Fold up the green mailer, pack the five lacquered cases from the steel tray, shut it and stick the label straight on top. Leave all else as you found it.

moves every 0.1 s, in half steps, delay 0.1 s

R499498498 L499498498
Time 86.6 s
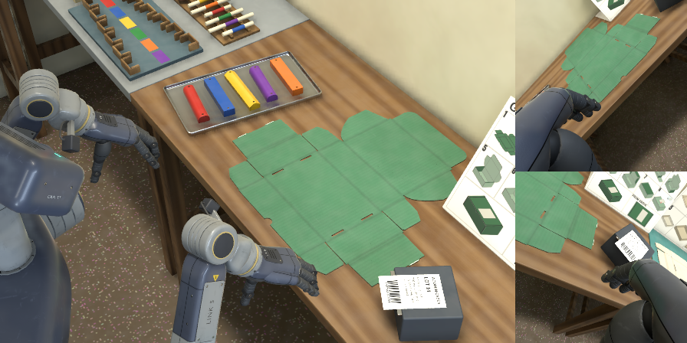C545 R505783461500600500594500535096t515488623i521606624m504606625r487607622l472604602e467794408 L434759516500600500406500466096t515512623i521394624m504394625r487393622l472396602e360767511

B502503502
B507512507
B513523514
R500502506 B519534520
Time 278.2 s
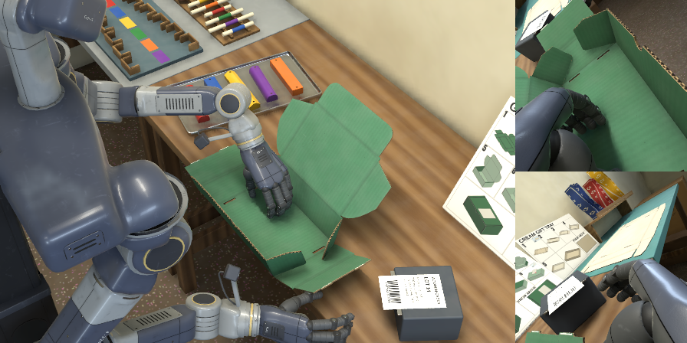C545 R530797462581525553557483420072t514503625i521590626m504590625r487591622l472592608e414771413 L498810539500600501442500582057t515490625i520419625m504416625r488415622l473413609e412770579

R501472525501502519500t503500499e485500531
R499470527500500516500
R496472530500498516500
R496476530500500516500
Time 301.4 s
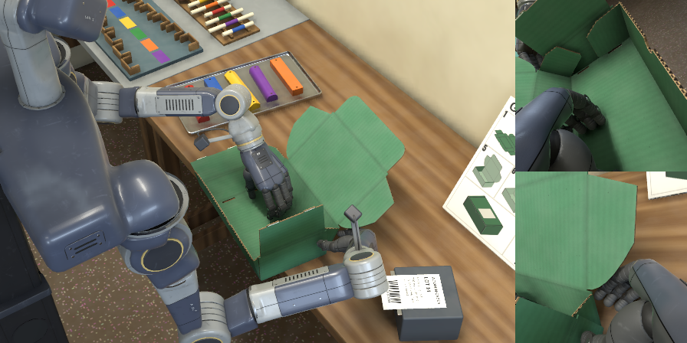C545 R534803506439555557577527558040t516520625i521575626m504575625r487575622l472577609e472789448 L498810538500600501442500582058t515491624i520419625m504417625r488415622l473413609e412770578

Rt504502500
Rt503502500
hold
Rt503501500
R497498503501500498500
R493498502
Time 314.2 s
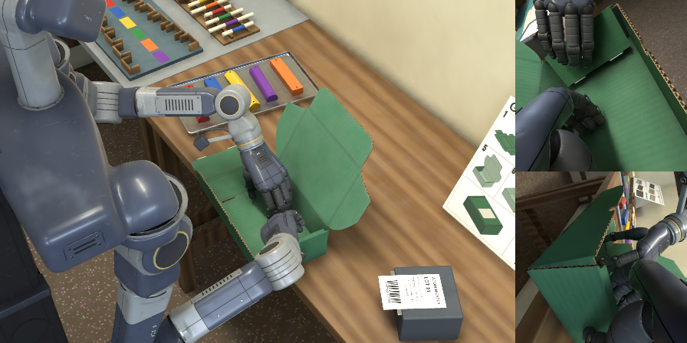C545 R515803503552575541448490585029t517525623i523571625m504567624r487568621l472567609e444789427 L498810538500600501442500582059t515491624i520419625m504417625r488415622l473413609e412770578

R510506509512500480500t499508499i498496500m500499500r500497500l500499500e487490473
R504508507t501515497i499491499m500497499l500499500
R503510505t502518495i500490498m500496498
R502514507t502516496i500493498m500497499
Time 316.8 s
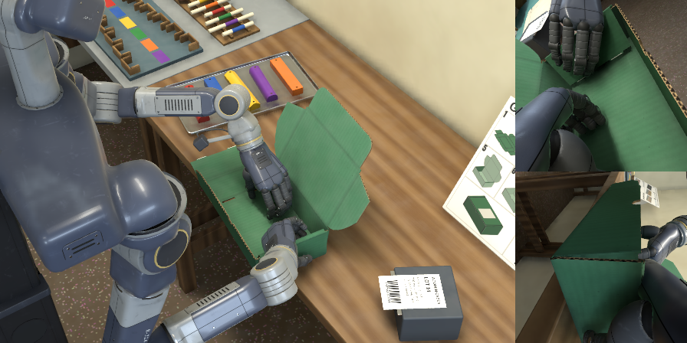C545 R517808505558568545447490584032t514522625i521571625m504568625r488564621l472566609e440787422 L498810538501600501442500582059t515491624i520419625m504416625r488415622l473413609e412770578

Rt502507499i500498500m500499500
R504522501t502511498i500496499m500498499
Rt502515497i500494499m500497499
hold
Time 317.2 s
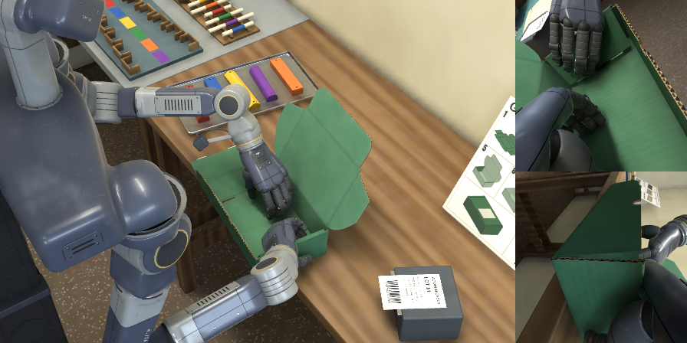C545 R517809504558568544447490584030t513523624i521569625m504566625r488564621l472566609e441787422 L498810538501600501442500582059t515491624i520418625m504416625r488415622l473413609e412770578

Rt502511498i500497500m500499500
Rt503508499i500501500m500501500
Rt502506499
Rt502504500i500502501m500502501
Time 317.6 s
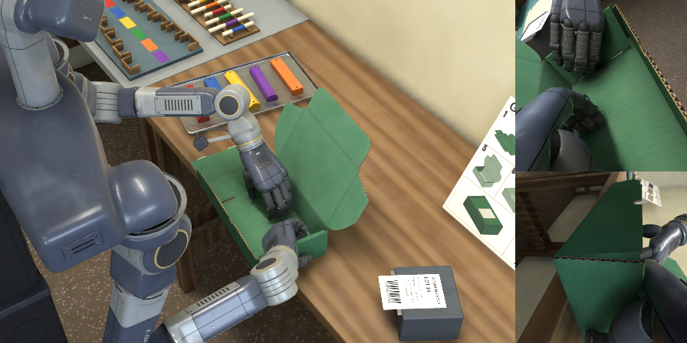C545 R517809504558569544448491585027t513524624i521567625m504565624r488564621l472566609e440787422 L498810538501600501442500582059t515491624i520419625m504416625r488415622l473413609e412770578

Rt502504500i500502501
Rt502503500
hold
Rt502503500i500501500
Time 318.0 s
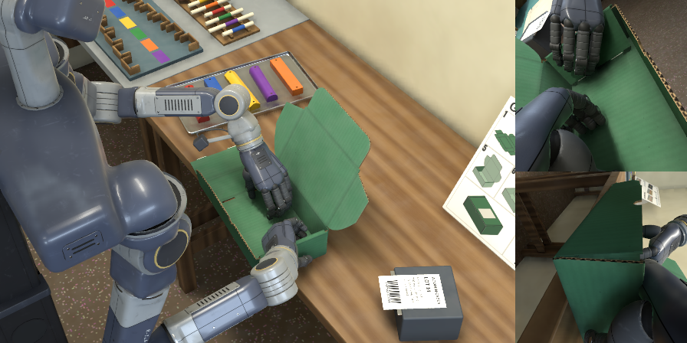C545 R517809504558568544447490584030t513523624i521570626m504567625r488564621l472566609e440787422 L498810538501600501442500582059t515491624i520418625m504416625r488415622l473413609e412770578

Rt502505500i500500499
R504520501502500492500t502509498i500497499m500499499
R506520500t503516496i500493498m500497498
R506520500500502492500t504528491i499487497m500494498
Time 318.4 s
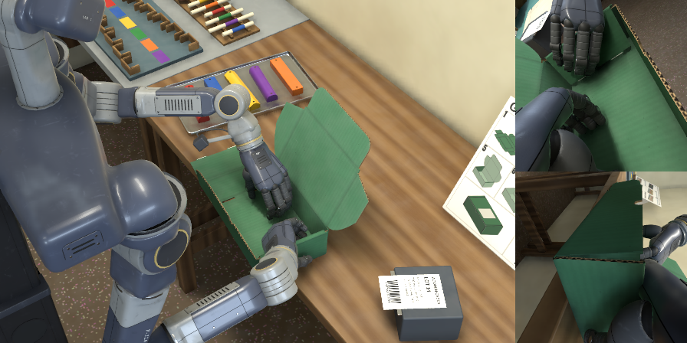C545 R517809504559568544448491585029t513524624i521569625m504566625r488564621l472566609e440787422 L498810538501600501442500582059t515491624i520418625m504416625r488415622l473413609e412770578

R507520498t506539483i499482494m500491497
R507520498502500492500
R505520497502500494500t506538483i500485495m500493498r500497500l500497500
R507520498502498494500i500484495
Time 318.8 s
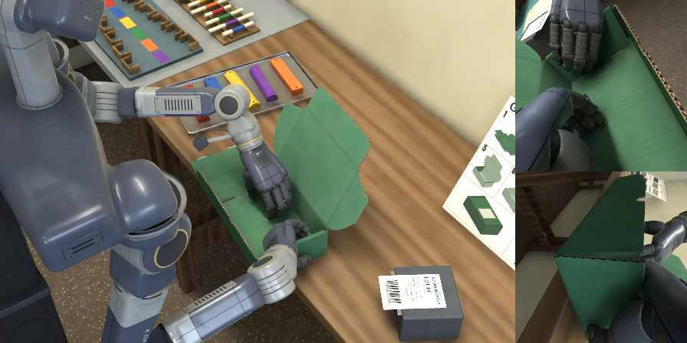C545 R518809503561569540450493586017t514529623i520562623m504560623r488564621l472566609e440786421 L498810538501600501442500582059t515491624i520418625m504416625r488415622l473413609e412770578

R507520496502498492500t506537483m501492498r500496500l500496500
R508520494
R510520494502498494500i499482494
R510520494502498494500
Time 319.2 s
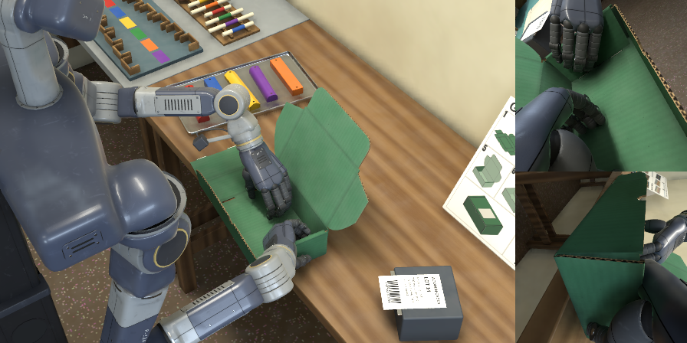C545 R518809503562569539452495587016t514531624i521564624m504561624r488560621l472562609e440786421 L498810538501600501442500582059t515490624i520418625m504416625r488415622l473413609e412770578

hold
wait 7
R510518494
R510516494
R510514494
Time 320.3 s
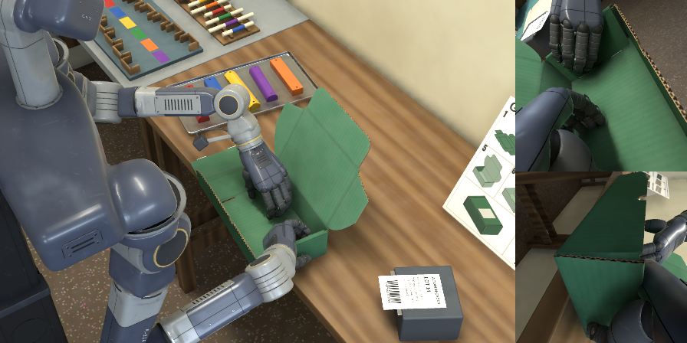C545 R518809503562569538452495587016t514532624i520564624m504561624r488560621l472562609e440786421 L498810538501600501442500582059t515490624i520418625m504416625r488415622l473413609e412770578

R510512494
R509510496
R509508496
R507506496
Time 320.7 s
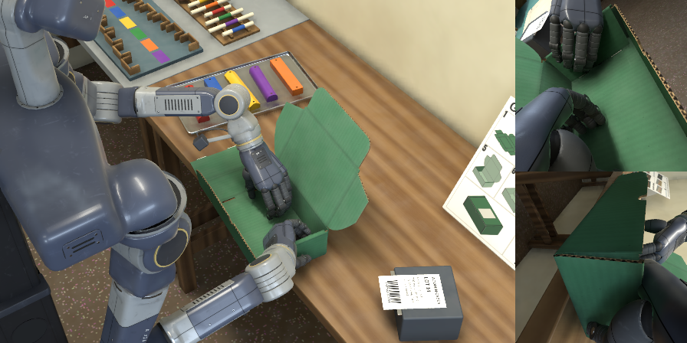C545 R518809503562569538452495587015t515532624i520564624m504561624r488560621l472562609e440786421 L498810538500600501442500582059t515490624i520418625m504416625r488415622l473413609e412770578

R507504496
R509502498t505538481i500480493m500489496r500497500l501497500
R509500498
hold
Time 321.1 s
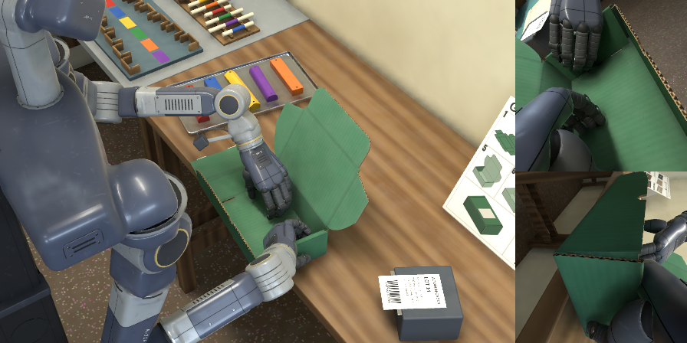C545 R518809503562569538452496587013t515533624i521562624m504560624r487559621l472560609e440786421 L498810538500600501442500582059t515490624i520418625m504416625r488415622l473413609e412770578

Rr501495498
hold
hold
hold
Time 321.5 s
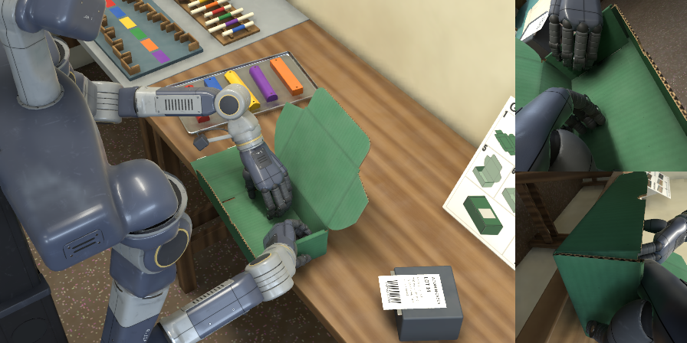C545 R518809503562569537452496587011t516533624i521560624m504559624r488557621l473559609e440786421 L498810538500600501442500582059t515491624i520418625m504416625r488415622l473413609e412770578

hold
R507500498
R507498498
R507496498
R507494498
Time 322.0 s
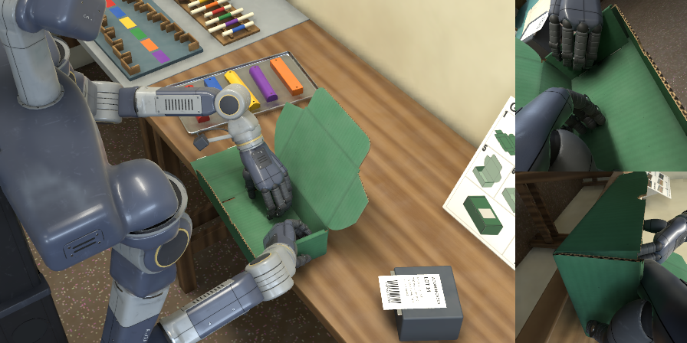C545 R518808503562569537452496587011t516533624i521560624m504558624r488557621l473559609e440786421 L498810538500600501442500582059t515491624i520418625m504416625r488415622l473413609e412770578

R507492498
hold
R506490500
R504488499
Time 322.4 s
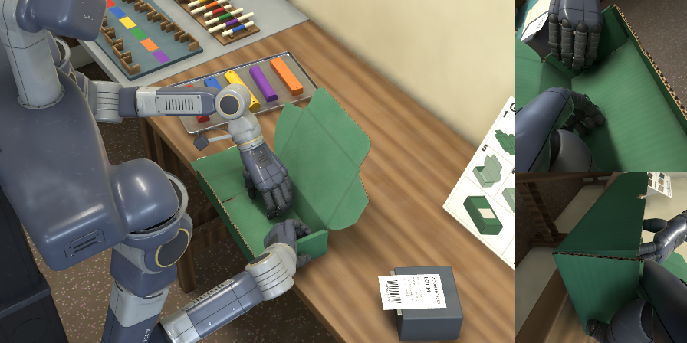C545 R519808502562569537452497588009t516534624i521558624m504557623r488557621l473559609e440786421 L498810538500600500442500582059t515491624i520418625m504416625r488415622l473413609e412770578

R504488499t503536481i499486495m501493498r500497499
Rt502538480i499486494m501491497r500497499l500498500
hold
Rr500496499
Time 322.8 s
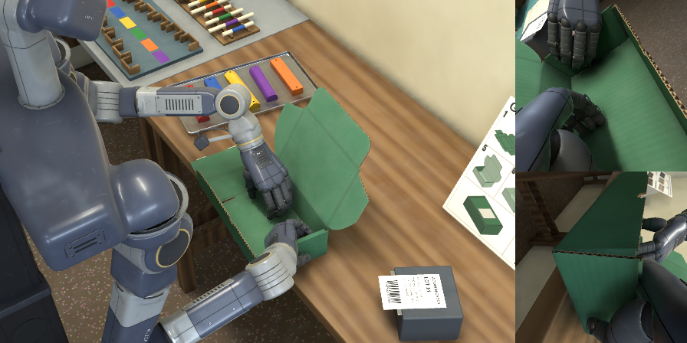C545 R519808502563569537452497588004t517536623i521556623m505556624r488556621l473558609e440786421 L498810538500600500442500582059t515491624i520418625m504416625r488415622l473413609e412770578

Ri499488495
Rt501536481
Rr500495498l500499500
hold
Rt499533483i498489496m499493497l501498499
R500496500t498529486i498492497m499494498
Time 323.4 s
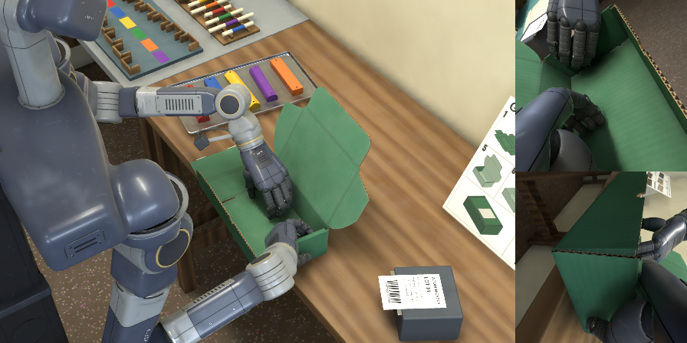C545 R519808502563568537452497588004t517537624i522555623m505556624r487556621l473557609e440786421 L498810538500600500442500582059t515491624i520418625m504416625r488415622l473413609e412770578

R500502500t497526488i499493498m500495498r501496499
R500504500t497524490i500495498l501500500
R500506500t496522490i500496498m500496498
R500510500t496521491
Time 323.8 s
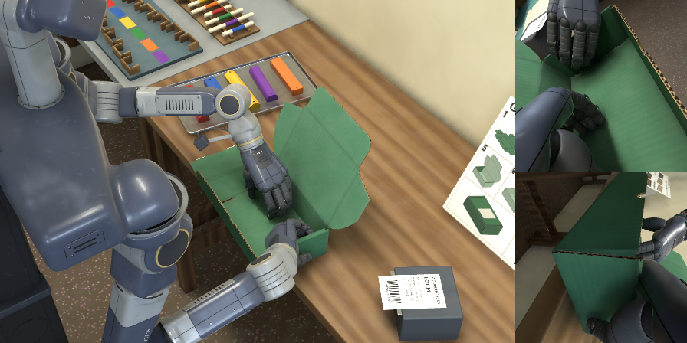C545 R519808502563568538452496588004t517536624i521555624m505555624r488556622l474557609e440786421 L498810538500600501442500582059t515491624i520418625m504416625r488415622l473413609e412770578

R500512500i499497499
R500516500t496520492m500497498l499500500
R500520500i500498499
R501522498t497519492i500498499
